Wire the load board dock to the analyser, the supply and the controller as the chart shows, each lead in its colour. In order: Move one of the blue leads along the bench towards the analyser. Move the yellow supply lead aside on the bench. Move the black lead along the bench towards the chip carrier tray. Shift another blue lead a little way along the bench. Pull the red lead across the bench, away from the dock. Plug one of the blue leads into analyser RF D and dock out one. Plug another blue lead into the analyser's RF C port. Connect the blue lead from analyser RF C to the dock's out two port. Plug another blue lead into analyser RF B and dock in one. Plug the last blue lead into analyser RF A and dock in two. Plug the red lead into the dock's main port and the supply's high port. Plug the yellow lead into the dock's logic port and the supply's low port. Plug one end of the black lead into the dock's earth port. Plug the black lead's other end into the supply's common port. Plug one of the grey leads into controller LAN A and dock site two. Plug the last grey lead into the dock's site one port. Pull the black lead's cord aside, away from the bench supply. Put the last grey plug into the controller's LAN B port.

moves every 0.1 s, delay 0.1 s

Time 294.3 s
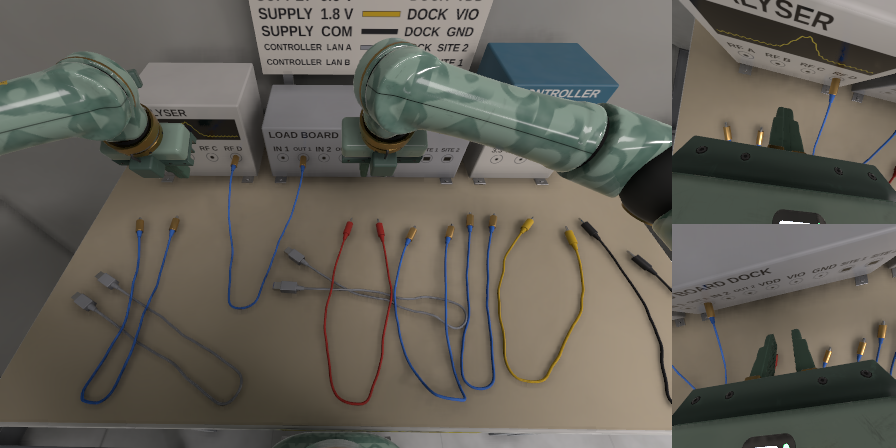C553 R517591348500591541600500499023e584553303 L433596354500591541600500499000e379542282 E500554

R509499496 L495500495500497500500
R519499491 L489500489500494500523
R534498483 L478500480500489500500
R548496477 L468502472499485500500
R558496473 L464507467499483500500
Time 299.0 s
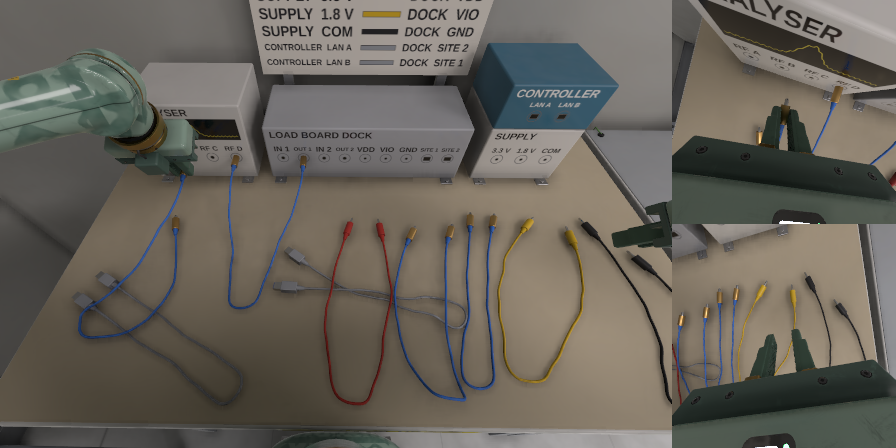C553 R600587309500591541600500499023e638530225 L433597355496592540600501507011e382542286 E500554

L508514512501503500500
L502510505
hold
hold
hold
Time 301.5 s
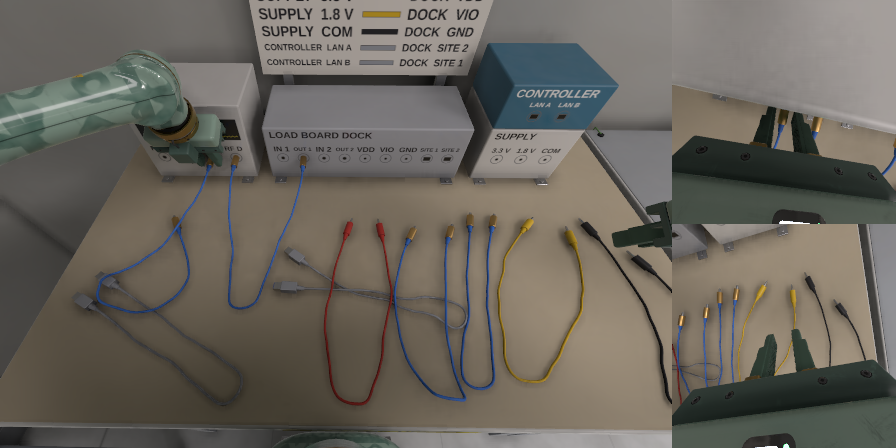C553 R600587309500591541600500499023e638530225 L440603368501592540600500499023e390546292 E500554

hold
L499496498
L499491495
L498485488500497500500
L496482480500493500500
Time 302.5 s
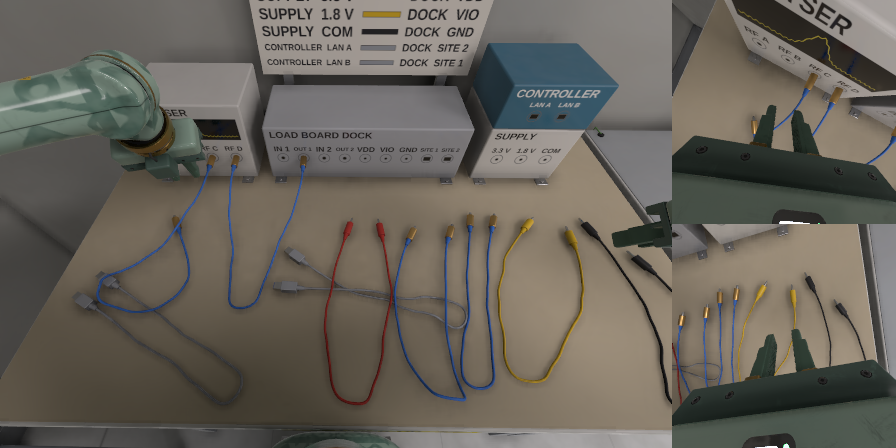C553 R600587309500591541600500499023e638530225 L434597350489592539596499529023e381541285 E500554

L488523471499487501500
L493519482499493500500
L496514491
L498507496
hold
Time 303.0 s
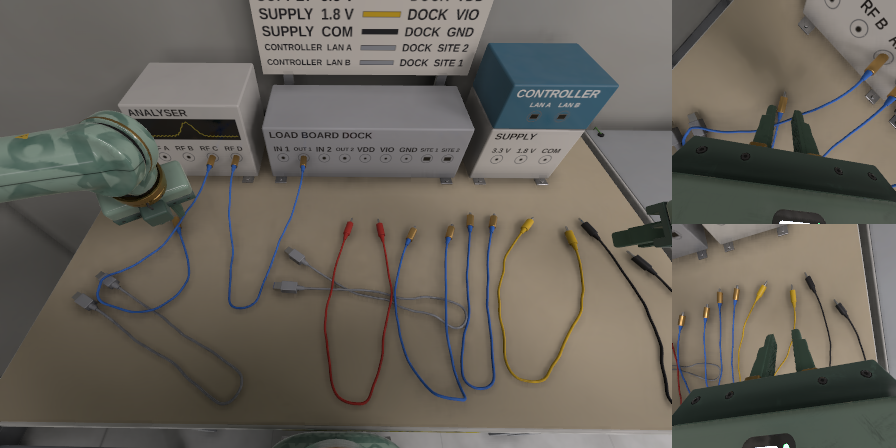C553 R600587309500591541600500499023e638530225 L428606337481592534587500549023e377544280 E500554

hold
L504499494
L507499489501500501500e501496502
L511499482
L513500479
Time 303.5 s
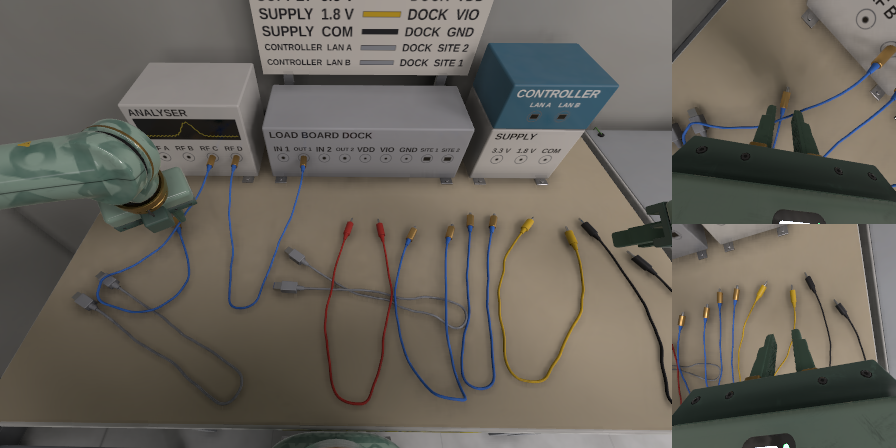C553 R600587309500591541600500499023e638530225 L429607335481592534587500549023e377543280 E500554

L510507483500501500500
L505515490
L502518496
L500516499
L498509502
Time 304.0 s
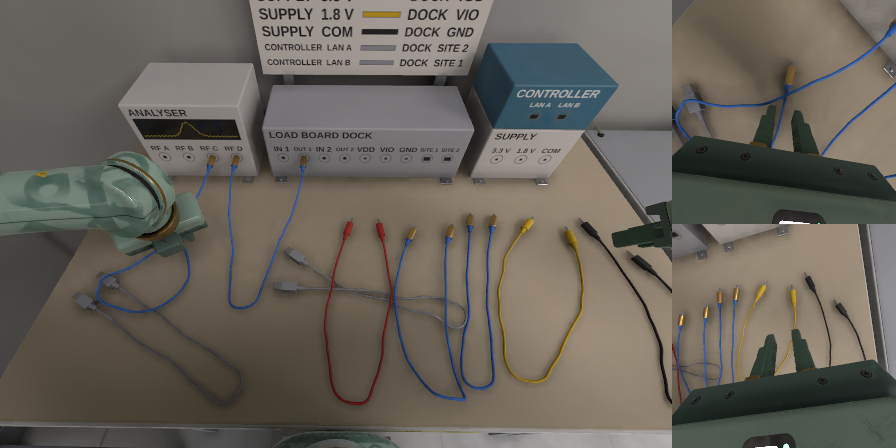C553 R600587309500591541600500499023e638530225 L433612327480591535588500548023e378546280 E500554

L497504505
L495501509
L493501512
L492501513
L492500513
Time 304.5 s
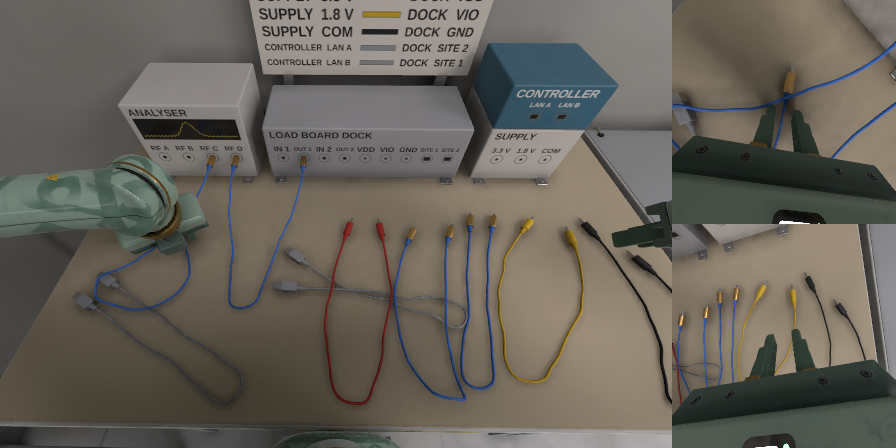C553 R600587309500591541600500499023e638530225 L431615331480592535588500548023e378547280 E500554

L492500513
L492500513
L493500511
L494500509
L497500505
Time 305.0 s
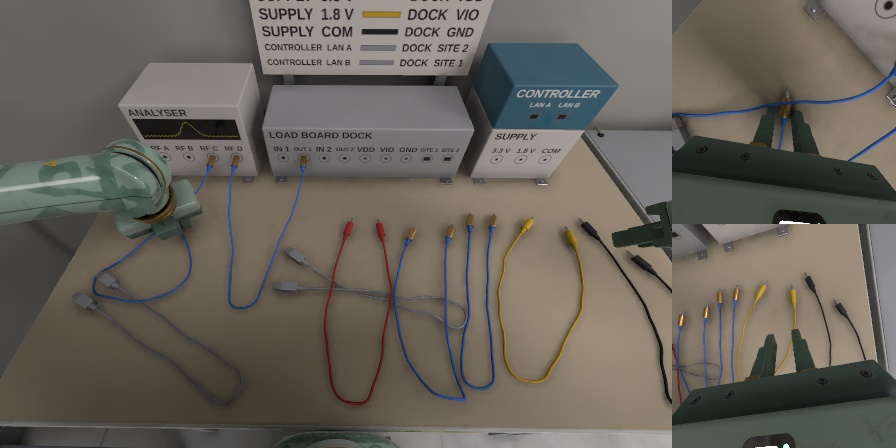C553 R600587309500591541600500499023e638530225 L427615338481592535588500548023e378547280 E500554

L499499502
hold
L500499500501500500477
hold
hold
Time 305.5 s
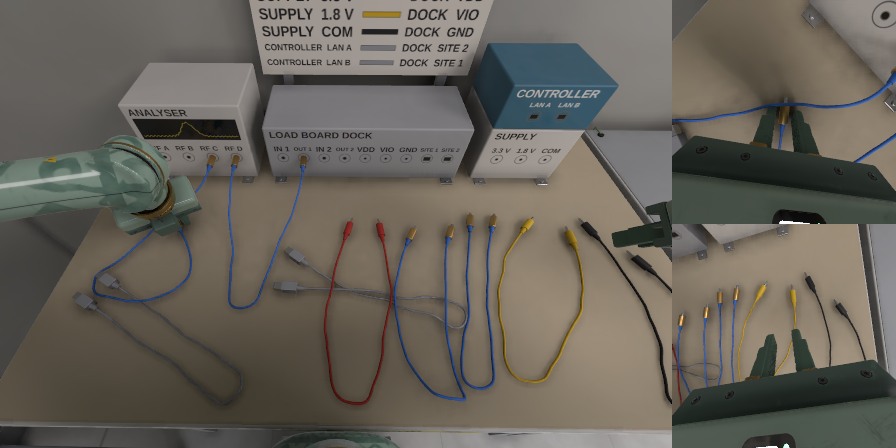C553 R600587309500591541600500499023e638530225 L427615339481591536588500548021e378547280 E500554

hold
L500500499
L502499495
L505499490
L509498485
L511498481
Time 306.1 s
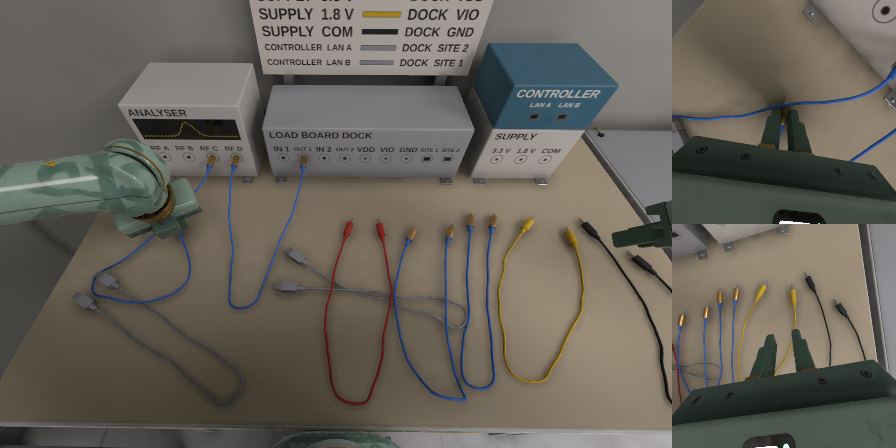C553 R600587309500591541600500499023e638530225 L428615337481591536588500548011e378547280 E500554

L512498478
L512498478
L510498483
L507498488
L504495494
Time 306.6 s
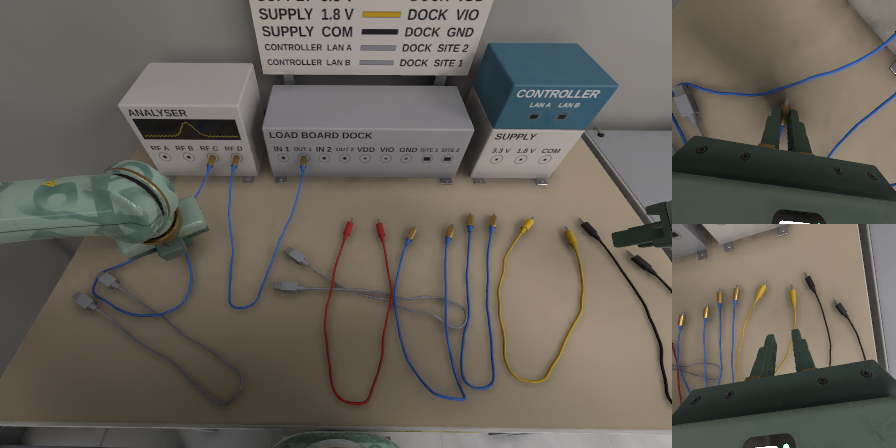C553 R600587309500591541600500499023e638530225 L433614327481591536588500548011e378548280 E500554

L501490498
L500483499
L500477500
L500474500e499484501
L500475500e501484502
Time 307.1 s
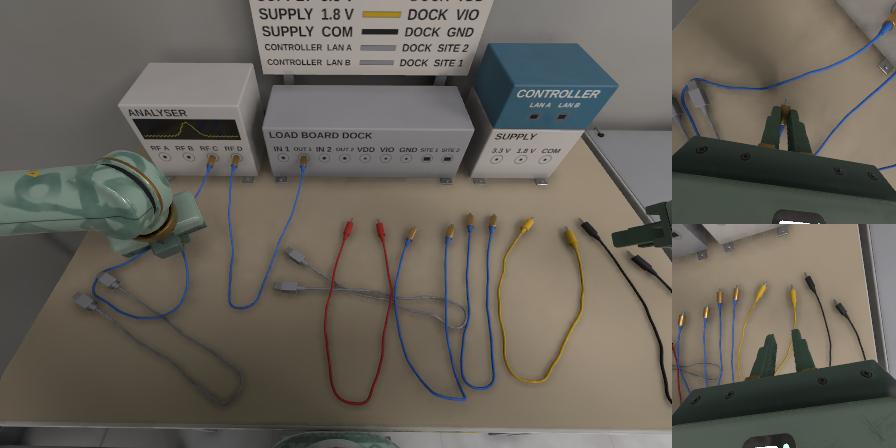C553 R600587309500591541600500499023e638530225 L434608325481591536588499548011e378544280 E500554

L500481500
L500488500
L500494500
hold
hold
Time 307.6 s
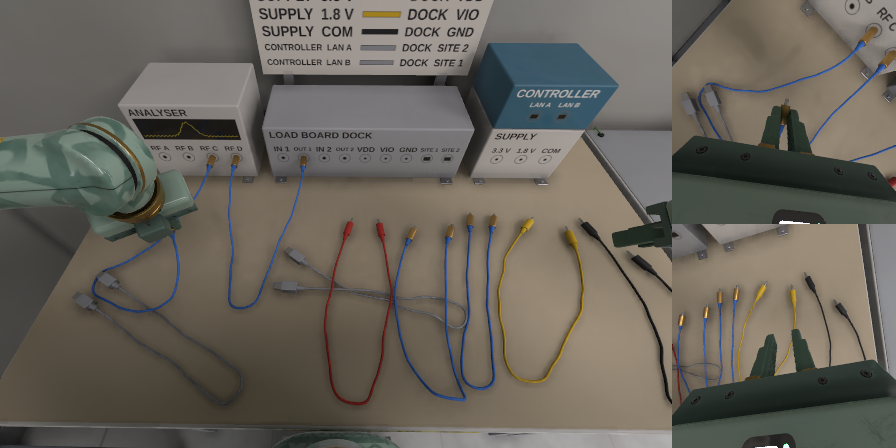C553 R600587309500591541600500499023e638530225 L434599326480591536588500548011e377539280 E500554

hold
R490501503500502500500 L496495498
R479503508500505500500 L492488497500501500500
R462505515499509500500 L485479495499503500500
R448507522499512500500 L479470492499504500500
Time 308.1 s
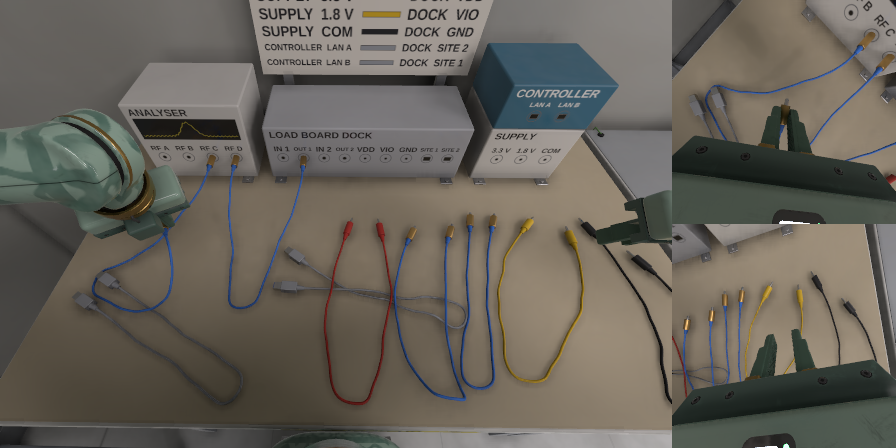C553 R595588311502591540600500494023e638532230 L432596325481591536588500547011e376538278 E500554

R438509525500515499500 L472462490500505500500
R435509526500516499500e463537591 L468456489500506500500
R437508525500515499500 L466454489499507500500
R441508524500514499500 L464453490499507500500
R454506518501511500500 L462455492499507500500
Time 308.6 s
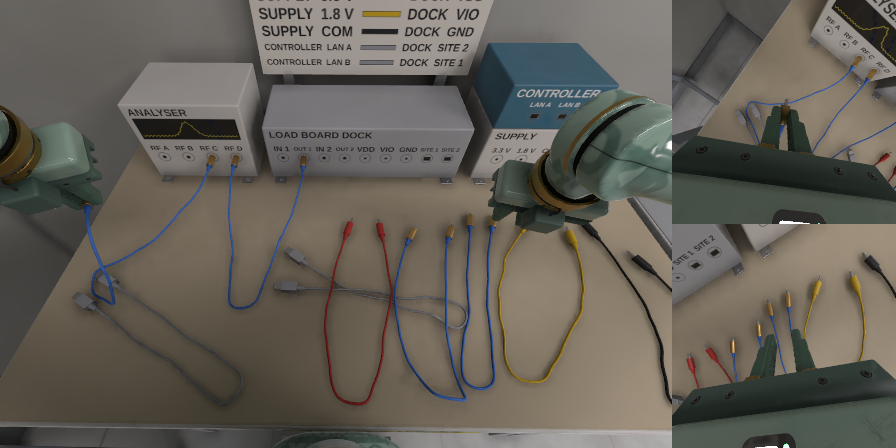C553 R563592325513592537595499469023e624551272 L416574320485591538593500537011e366532260 E500554

R470504511501507500500 L461455494500506500500
R486501504 L465454497500507500500
R496500501500501501500 L470453501500507500500
L480456507500507501500
L492459513500508501500
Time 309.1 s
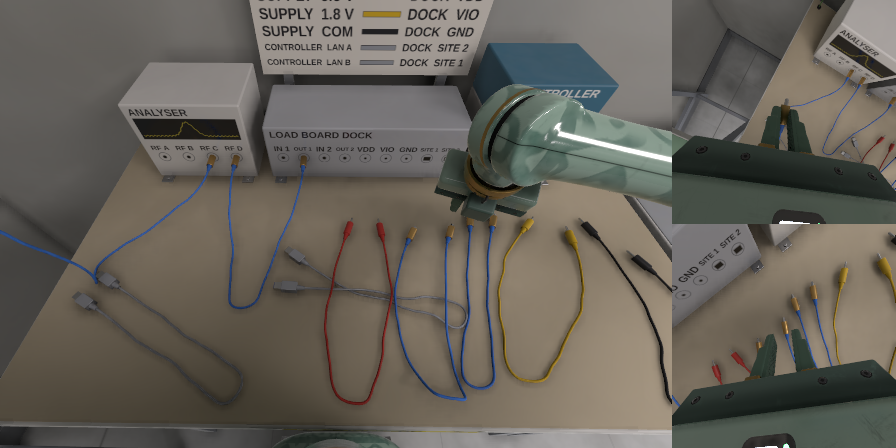C553 R552594329516592536592500460023e611552288 L399551318490591539597499525011e362531245 E500554

L511467516500508501500
L528477517500507500500
L543489516500506500500e513481532
L554499514500505500500
L560508511501505500500
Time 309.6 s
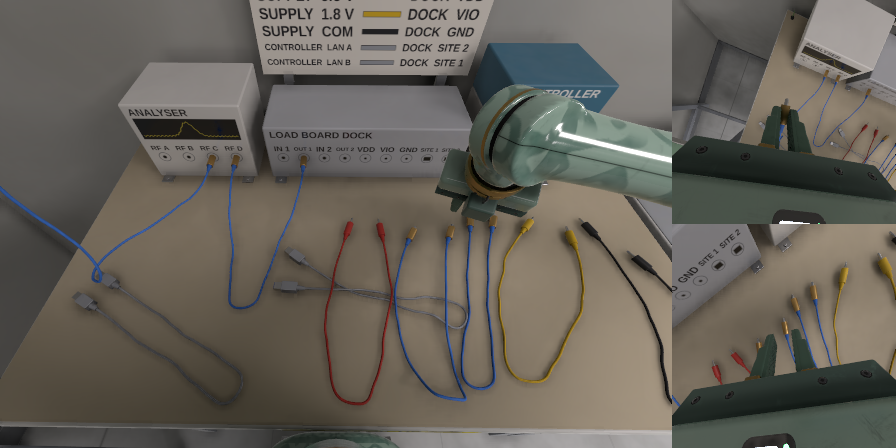C553 R552594329516592536592500460023e612552287 L411539326495592539599500512011e366523258 E500554

L562516509501505500500
L561523506501505499500
L561528504500504499500
L560532502500504499500
L560534503500504499500
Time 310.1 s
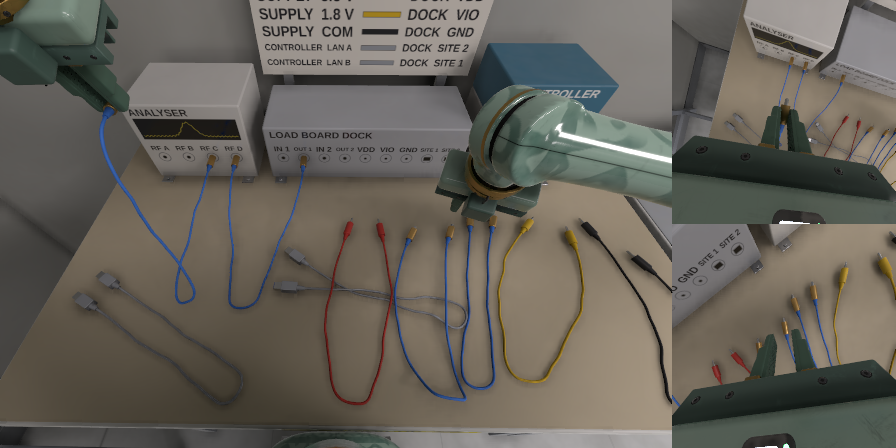C553 R552594329516592536592500460023e612552287 L443549330497592540600501505011e378518277 E500554

L558535507501504499500
L555535512
L552537518501502500500e542521536
L549538524
L547538527
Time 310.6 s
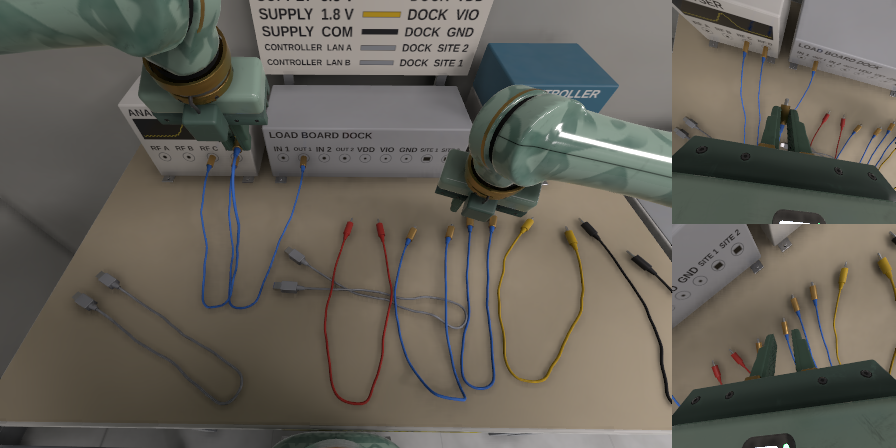C553 R552594329516592536592500460023e611552287 L471568336499592540600501500011e398522297 E500554

L546538529
L546538530
L545538530
L541538529
L535538526
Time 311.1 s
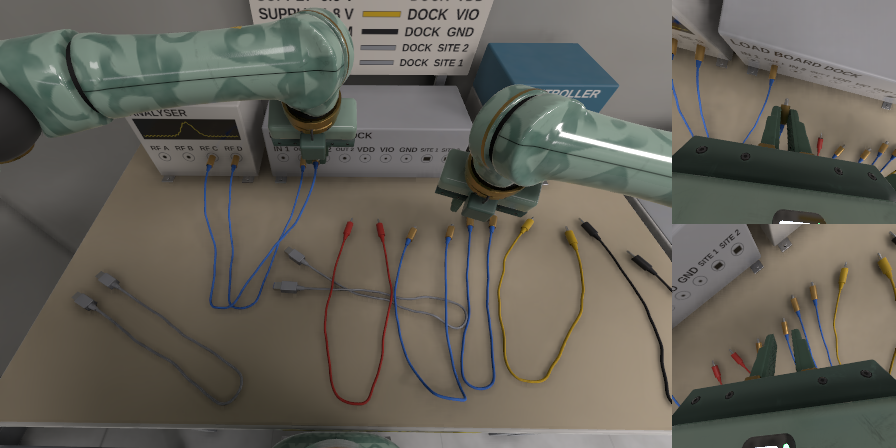C553 R552594329516592536592500460023e611552287 L496588351499592539600501500011e423536308 E500554

L526534522
L517528517
L508520511
L502513506
L500507503
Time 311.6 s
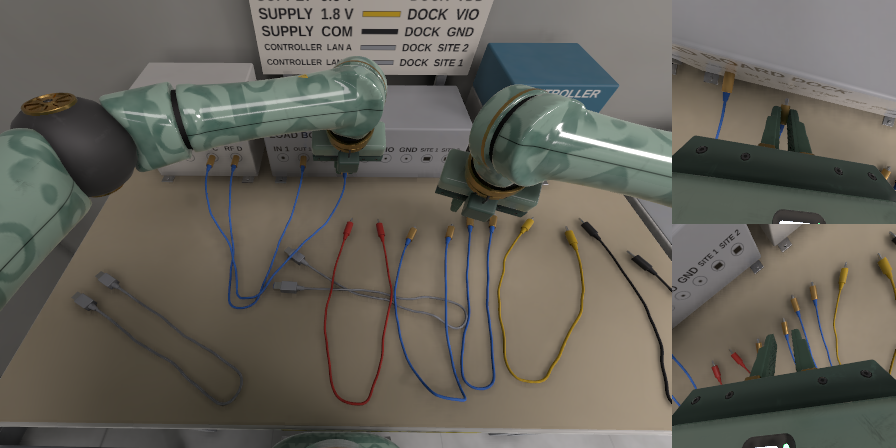C553 R552594329516592536592500460023e611552287 L506602360499592540600501500011e439547309 E500554

hold
hold
hold
L499498502501501500500
L499498504
L500498507
